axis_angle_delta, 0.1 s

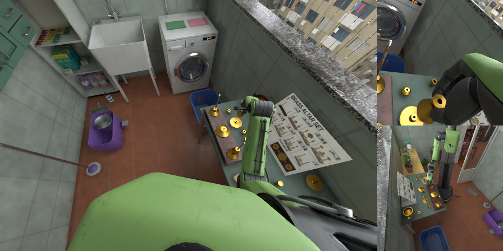R 566 -210 312, 11 -2 -99, 98 -15 11, 13, tips 15 33 124, 24 62 125, 5 60 125, -10 43 56. Base. Camera 114 12 884, 47 9 -88, 18 -98 0

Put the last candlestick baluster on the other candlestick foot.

position: 3.7 3.8 2.0; rotation: 0.09 0.02 1.00 6.0; gripper: 0.0; thumb: 0.2 1.6 -0.5; index: -0.2 -1.0 -0.3; middle: 0.0 -0.8 -0.4; ring: 0.0 0.0 0.0
base: 0.0 0.0 0.0
